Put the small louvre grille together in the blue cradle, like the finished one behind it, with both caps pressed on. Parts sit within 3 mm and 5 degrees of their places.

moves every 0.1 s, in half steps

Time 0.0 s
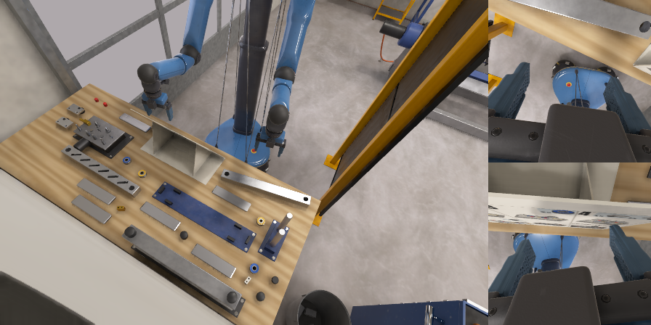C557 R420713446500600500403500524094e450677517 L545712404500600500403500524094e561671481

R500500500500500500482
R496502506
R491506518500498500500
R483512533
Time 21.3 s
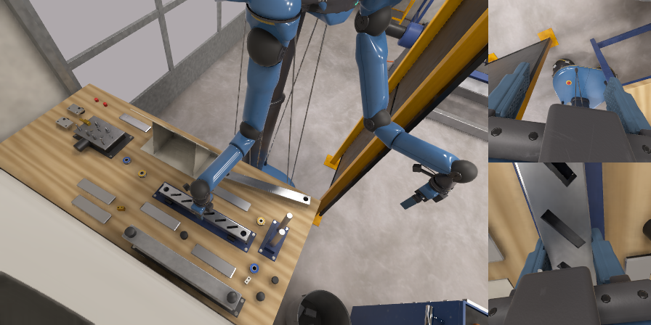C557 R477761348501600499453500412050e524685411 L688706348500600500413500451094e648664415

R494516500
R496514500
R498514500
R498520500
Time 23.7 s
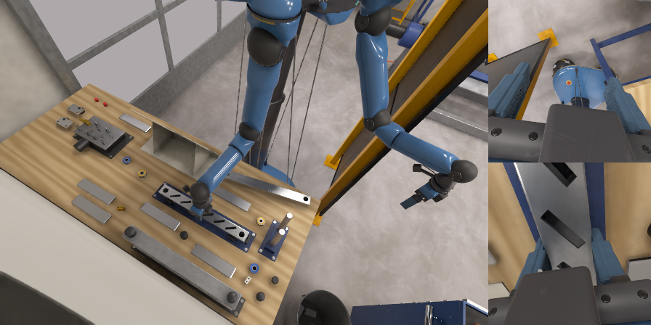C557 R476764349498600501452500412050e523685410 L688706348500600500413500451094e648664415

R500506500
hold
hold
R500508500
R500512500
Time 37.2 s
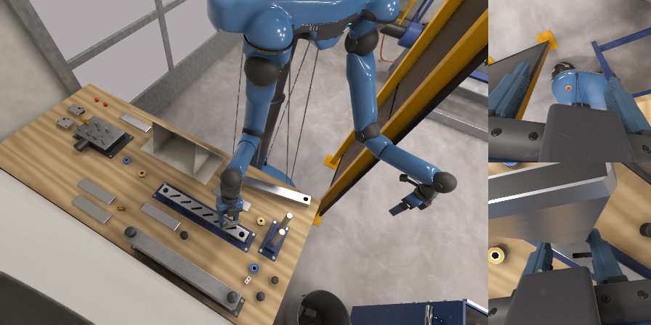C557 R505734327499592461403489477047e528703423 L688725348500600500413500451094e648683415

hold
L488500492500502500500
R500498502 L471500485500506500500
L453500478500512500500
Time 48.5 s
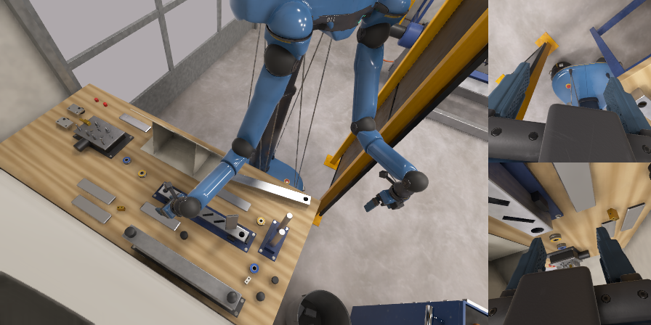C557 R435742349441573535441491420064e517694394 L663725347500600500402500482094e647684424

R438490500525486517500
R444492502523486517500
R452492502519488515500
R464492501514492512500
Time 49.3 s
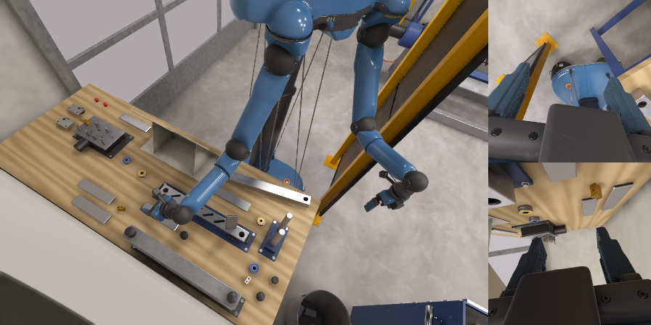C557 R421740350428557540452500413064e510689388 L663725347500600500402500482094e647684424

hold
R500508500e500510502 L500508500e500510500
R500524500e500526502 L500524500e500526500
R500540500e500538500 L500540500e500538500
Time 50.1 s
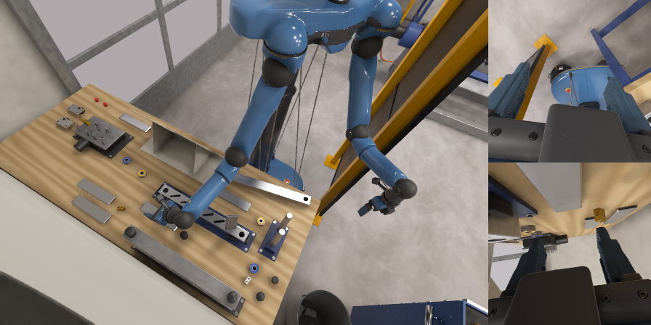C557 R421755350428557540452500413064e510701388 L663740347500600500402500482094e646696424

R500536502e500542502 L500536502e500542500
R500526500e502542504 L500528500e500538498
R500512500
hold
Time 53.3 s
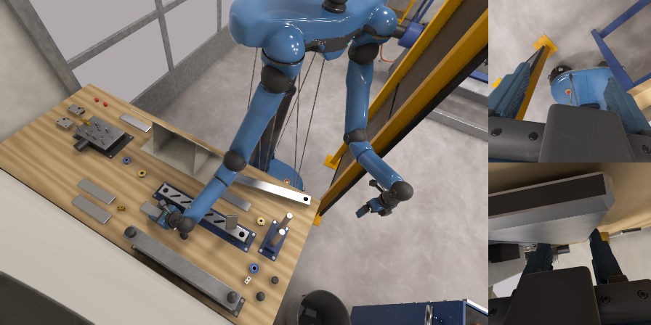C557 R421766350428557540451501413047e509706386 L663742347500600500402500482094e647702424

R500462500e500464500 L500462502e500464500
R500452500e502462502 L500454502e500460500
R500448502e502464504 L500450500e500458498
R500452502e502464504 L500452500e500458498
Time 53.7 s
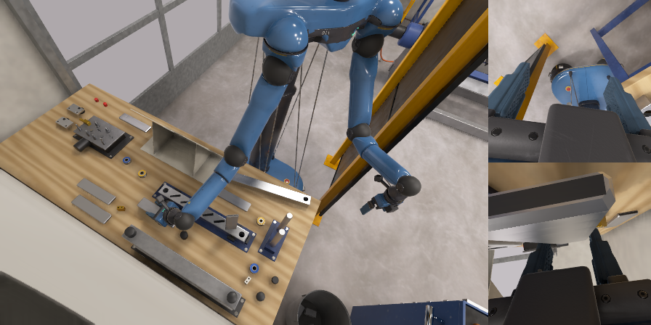C557 R421755350428557540452501413047e509698387 L663732347500600500402500482094e647694424

R502462500e500460500 L500462500e500460500
R500462500e500458498 L500464500e500460500
R500460500e500460500 L500462500e500460500
R500458500e500462500 L500458500e500460500
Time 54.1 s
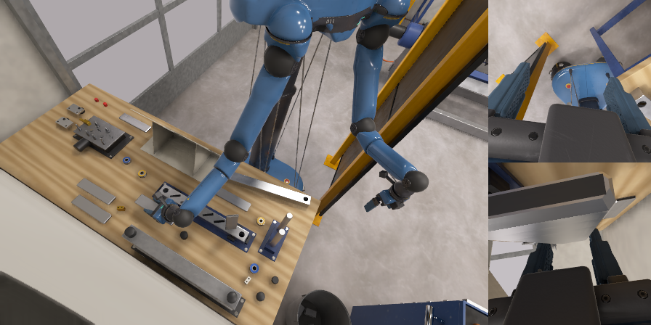C557 R421747349428557540451501413047e509689387 L663723347500600500402500482094e647685424

R500460502e500462500 L500460502e500462500
R500460502e500460500 L500460502e500460500
R500460500e500460500 L500460500e500460500
R500460500e500460500 L500460500e500460500
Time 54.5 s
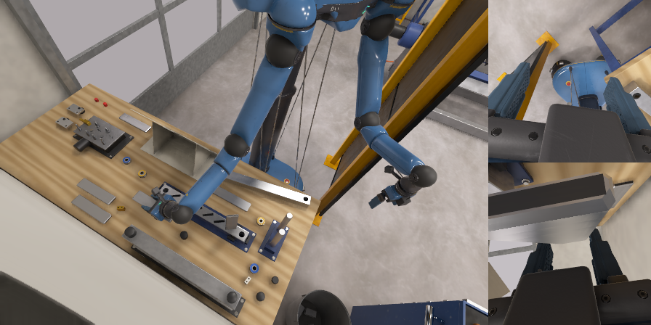C557 R421738350428557540452501413047e509680387 L663714347500600500402500482094e647676424

R502460500e500460500 L500462500e500460500
R502460500e500460500 L502462500e500460500
R500466500e498458498 L502466502e500462502
R500478500e496462496 L500478502e500468504
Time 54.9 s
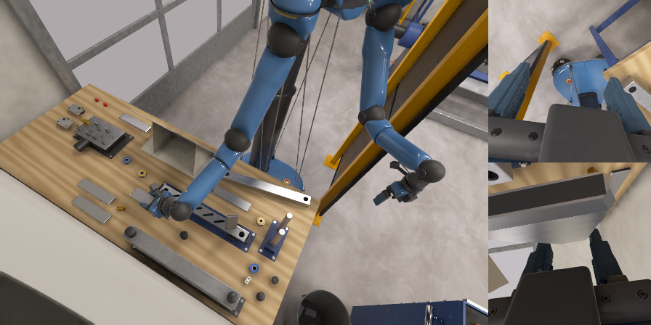C557 R421730349428557540452501413047e509671386 L663707347500600500402500482094e647667424

R500490502
L500498500
hold
hold
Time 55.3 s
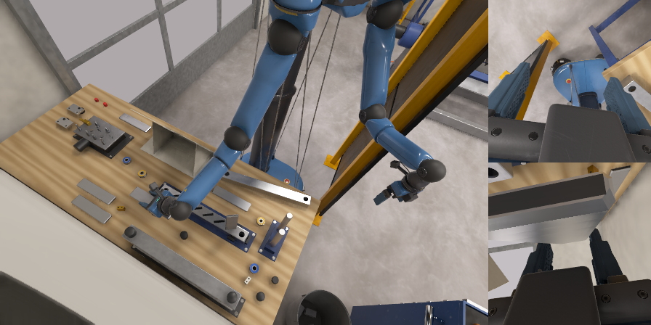C557 R421730350428557540451501413047e509669386 L663706347500600500402500482094e647665424

hold
R508498500496502498500
R516500499490504494500
R528502499486508490500
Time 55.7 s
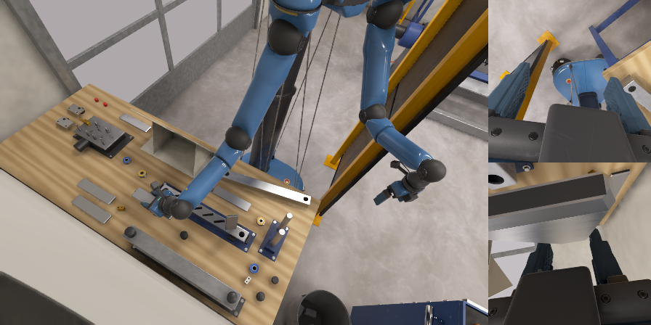C557 R424730349431561539449498414047e510670387 L663706347500600500402500482094e647665424

R536502499482510487500
R544504499477512485500
R550504498477514483500
R550504496475514483500
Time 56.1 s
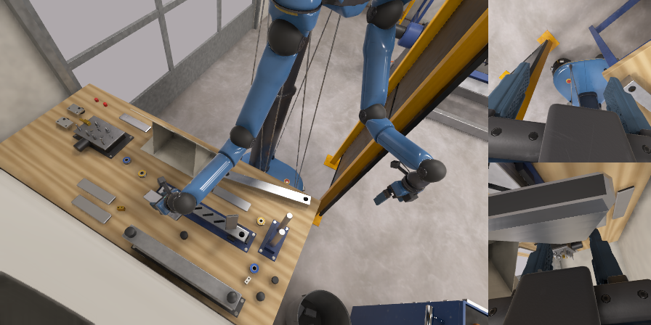C557 R434731348442575533441490420047e514674392 L663706347500600500402500482094e647665424

R548504496475514483500
R550504496475514483500
R550504496475514481500
R550502496475514481500
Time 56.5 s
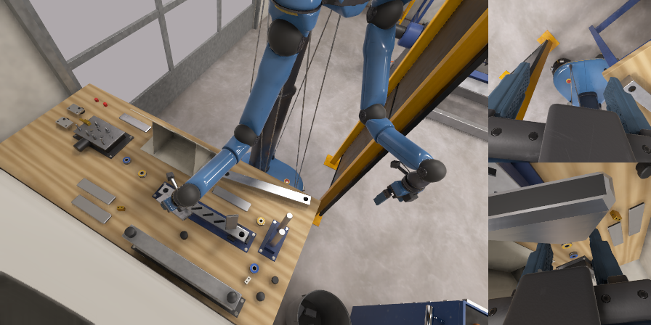C557 R445732347456587522431484429047e518677397 L663706347500600500402500482094e647665424

R548502496475514483500
R550502496475514483500
R550502496473514483500
R550502494473514483500
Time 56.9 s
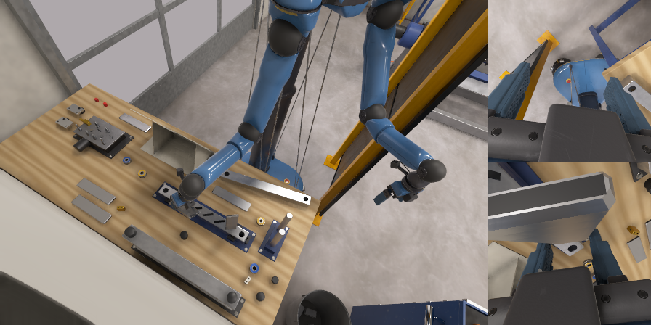C557 R456732346470595508422480441047e522680404 L663706347500600500402500482094e647665424

R548502494475514481500
R548502494475514481500
R548502492475514483500
R548502492475514483500
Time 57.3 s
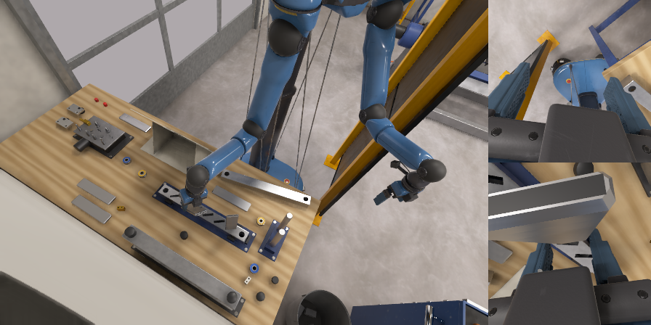C557 R467733344482598492413481454047e527683410 L663706347500600500402500482094e647665424

R548500494475514481500
R548500494475514483500
R548500494473514483500
R548500492473514483500
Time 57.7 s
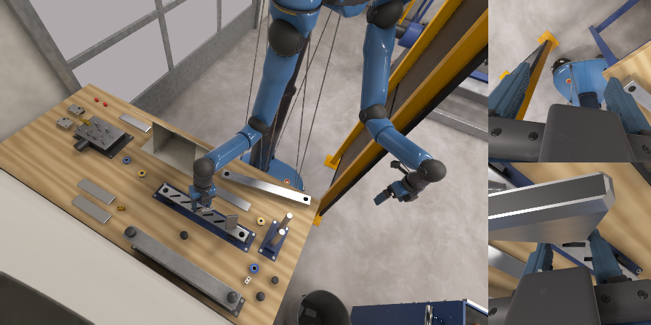C557 R478733342493596474407485468047e532685418 L663706347500600500402500482094e647665424

R546500492475514483500
R548498492475514481500
R548498494473514481500
R546500494475512483500
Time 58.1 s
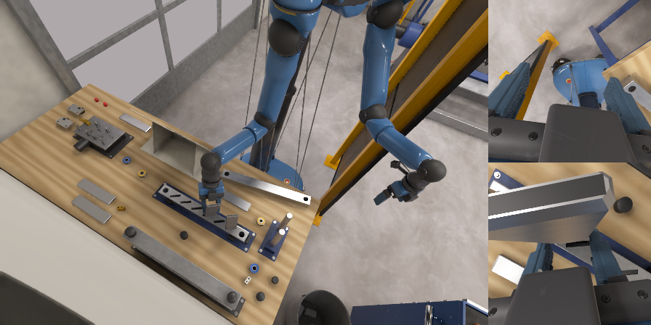C557 R488733340502590456402493481047e539685425 L663706347500600500402500482094e647665424

R542502495477512485500
R534510495480510487500
R524518495484508491500
R514522498492504494500
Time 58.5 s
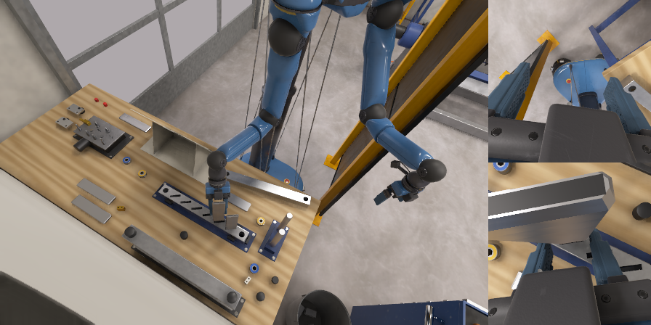C557 R495736339506583444401499488047e544685432 L663706347500600500402500482094e647665424

R508520500496502496500
R502510500
hold
hold
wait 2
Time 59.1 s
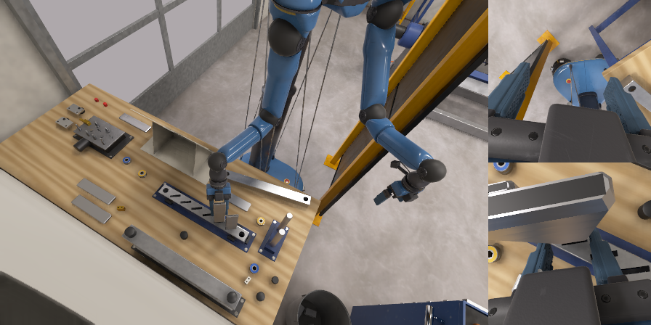C557 R495738339507582443401500489047e545685432 L663706347500600500402500482094e647665424

hold
hold
R500498500
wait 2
R498500502500500502500
R498504504
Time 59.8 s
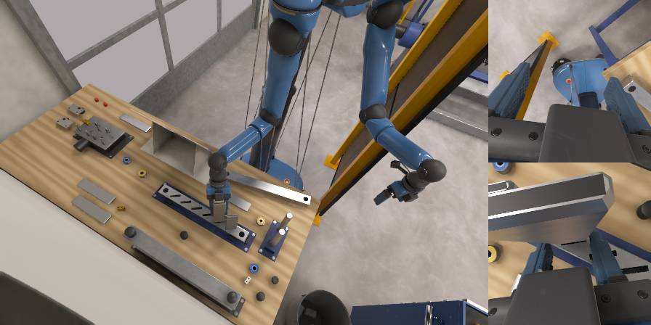C557 R495738339506582443401499489047e545685432 L663706347500600500402500482094e647665424

R500510504
R500514502
R500514500
R500514500
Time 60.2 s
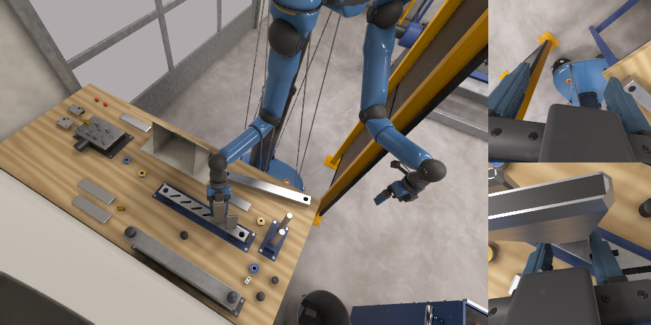C557 R495741339506582443401499489047e545685432 L663706347500600500402500482094e647665424

R500510500
hold
hold
hold
R500506502
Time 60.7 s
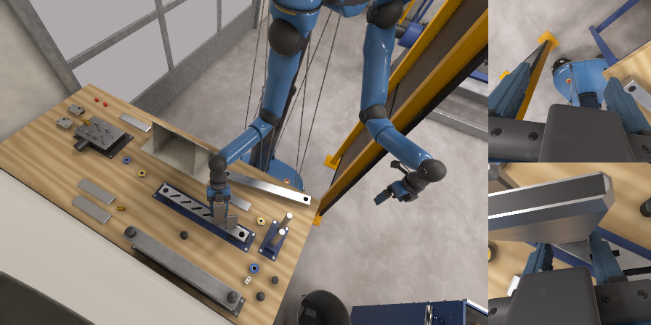C557 R495742339506582443401499489047e545685432 L663706347500600500402500482094e647665424

R500514502
R500518500
R500520500
R500520500
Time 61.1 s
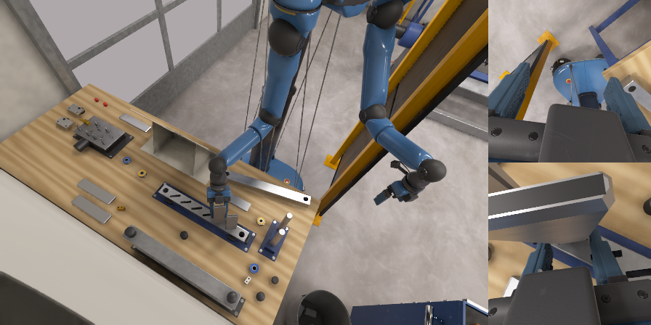C557 R495746339506582443401499489047e545685432 L663706347500600500402500482094e647665424

R500518500
R500514500
R500510500
R500508500
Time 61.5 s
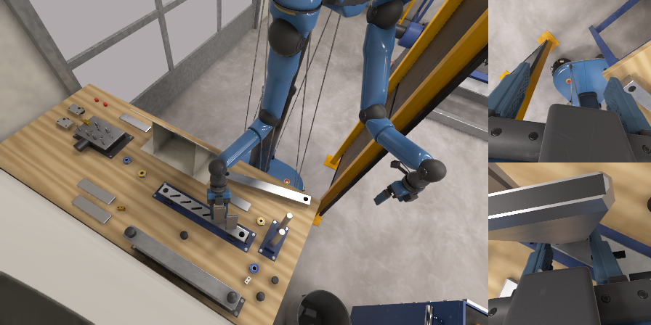C557 R495750339506582443401499489047e544685431 L663706347500600500402500482094e647665424

R500506500
hold
hold
hold
R500500500502500500515
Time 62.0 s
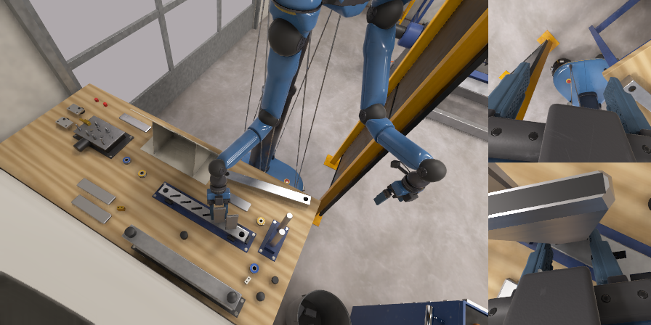C557 R495750339506582443401499489047e544685431 L663706348500600500402500482094e647665424

R500498500502500500517
hold
hold
hold
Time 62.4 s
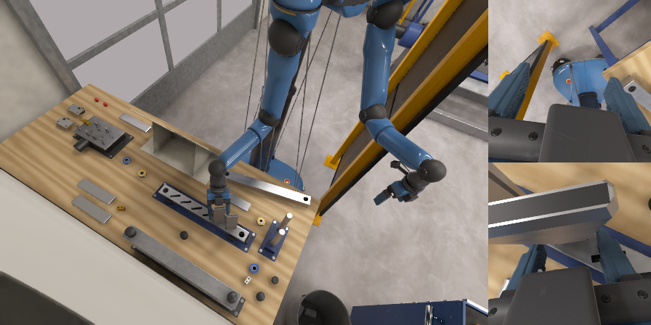C557 R495750339506582444401499489064e544685431 L663706347500600500402500482094e647665424

hold
hold
hold
hold
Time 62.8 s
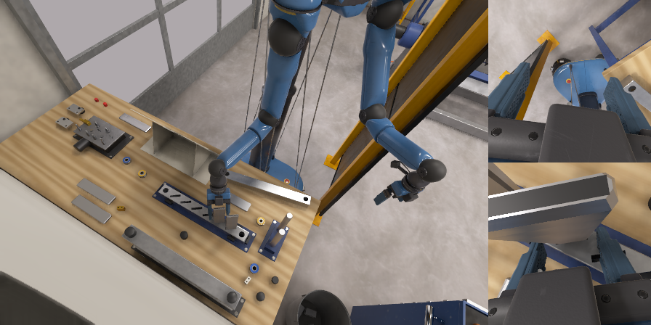C557 R495750339506582444401499489064e544685431 L663706347500600500402500482094e647665424

R498494510504500502500
R497488522510500502500
R497486532516500503500
R497484538522496505500
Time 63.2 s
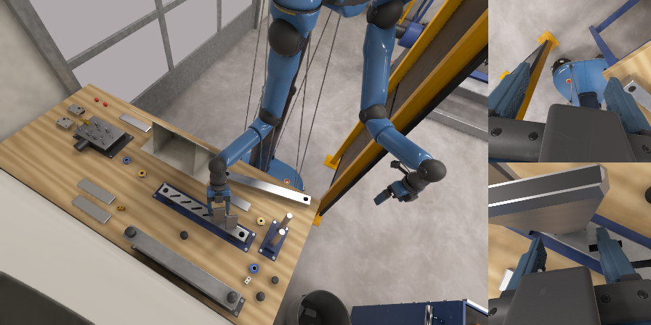C557 R495748343505586450401499488064e545685432 L663706347500600500402500482094e647665424

R501490536524492509500
R503498530525490515500
R503504526527488517500
R505506524527488517500
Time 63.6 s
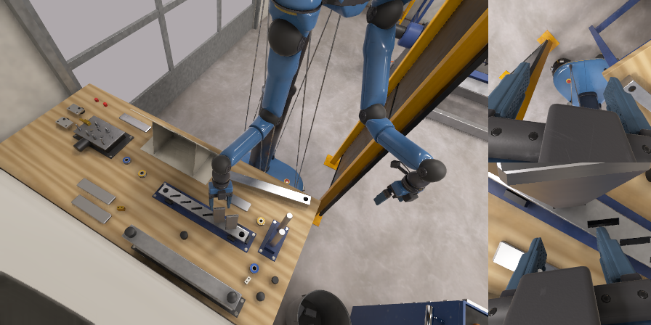C557 R495747351499595467402492480064e545685433 L663706347500600500402500482094e647665424

R505508522525488517500
R505506522525486517500
R505506524525486517500
R503506524525486517500
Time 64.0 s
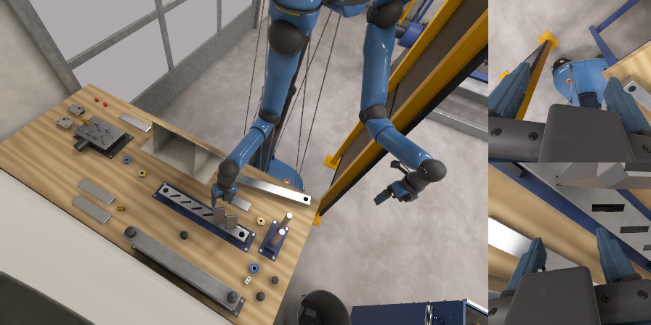C557 R497749356488598485406484468064e544685433 L663706347500600500402500482094e647665424

R503506522525486517500
R505506520525488517500
R505506520525488517500
R505504518525486515500
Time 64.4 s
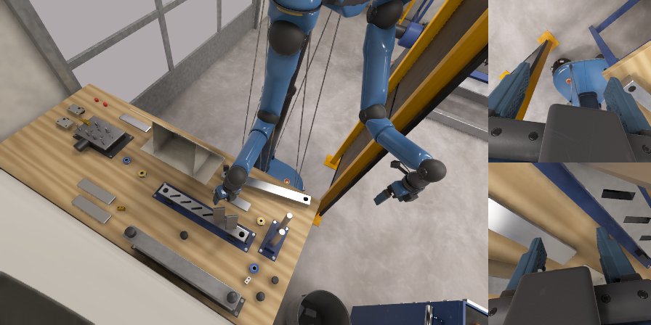C557 R498750360476597503413480456064e543685432 L663706347500600500402500482094e647665424

R505504516525486515500
R504502514525486515500
R506502512527486515500
R506502512527486515500
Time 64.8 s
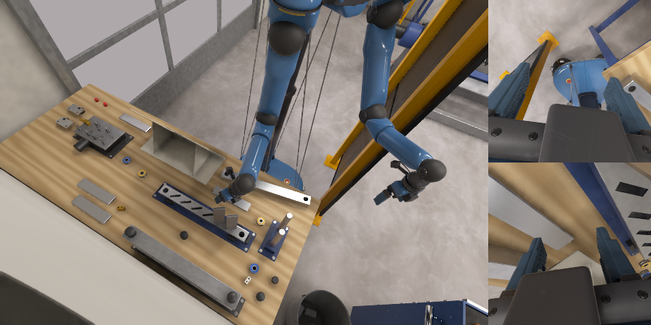C557 R499751363464592518421480442064e541685429 L663706347500600500402500482094e647665424

R508504514525484515500
R510506514525484515500
R510504514525486517500
R510504514525486517500
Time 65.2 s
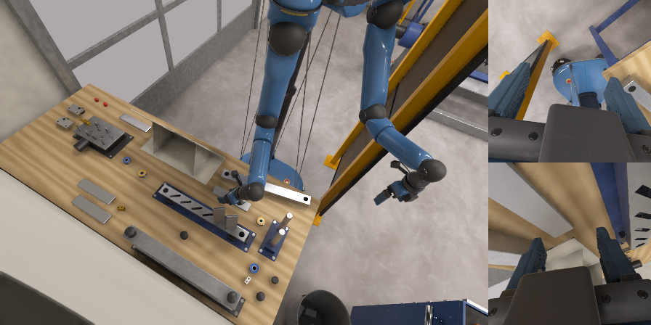C557 R501752366450581530431483430064e540685426 L663706347500600500402500482094e647665424

R513506516525486515500
R513504516525486515500
R510504514523486517500
R510504514523486517500
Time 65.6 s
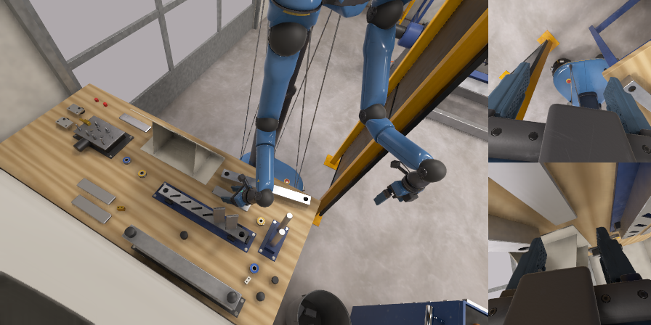C557 R503753370437568538441489420064e541685423 L663706347500600500402500482094e647665424

R510504514525486515500
R510506512522486513500
R510514510518490511500
R508520508514492510500
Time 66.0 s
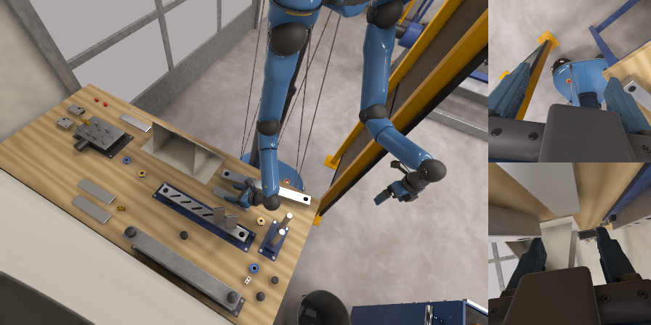C557 R506755372426554541450498414064e542685418 L663706347500600500402500482094e647665424

R504522504508496506500
R500518502504498502500
R500510502
hold
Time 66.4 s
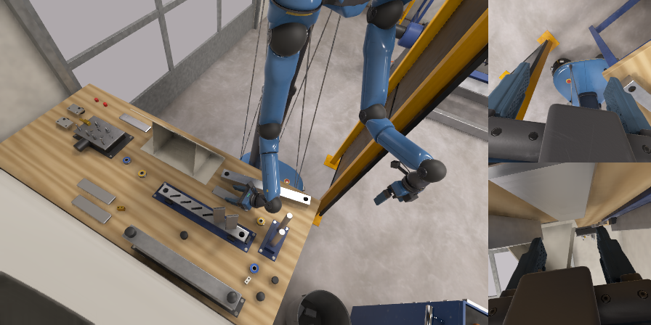C557 R506759373424549542452501412064e542684414 L663706347500600500402500482094e647665424

hold
R500514498498500500496
R500526494
R500528496
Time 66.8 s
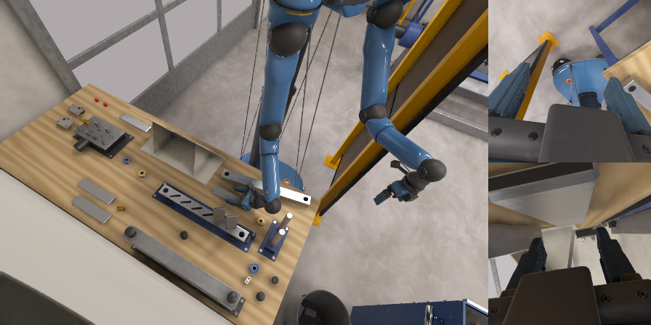C557 R506762372424550541452500412064e543684411 L663706348500600500402500482094e647665424

R500526498500500500506
R500520500
R500514500
R500510502
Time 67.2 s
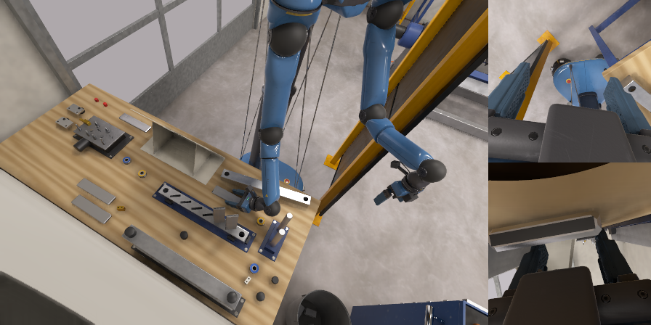C557 R506767372424549542452500412060e543683406 L663706347500600500402500482094e647665424

hold
hold
R500500500
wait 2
R500500500500500500474
hold
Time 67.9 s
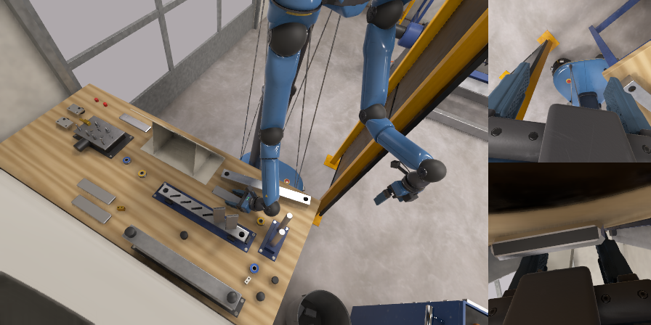C557 R506767372424550542452500412060e543683406 L663706347500600500402500482094e647665424

hold
hold
hold
hold
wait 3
